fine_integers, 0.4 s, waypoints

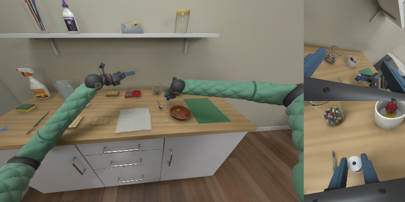R 823 -198 993, 69 5 -72, 6 -100 0, 27. L 807 92 1177, 66 -75 -7, -65 -62 44, 110. Camera 152 -8 1407, 83 -7 -56, -9 -100 0
82303,-19838,99275,-28865,-909,-11624,2659,80746,9188,117693,18071,-3554,13641,11000

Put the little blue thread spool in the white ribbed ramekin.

88828,-25467,102275,-29394,1135,-11905,1914,80722,9187,117681,18063,-3556,13649,11000
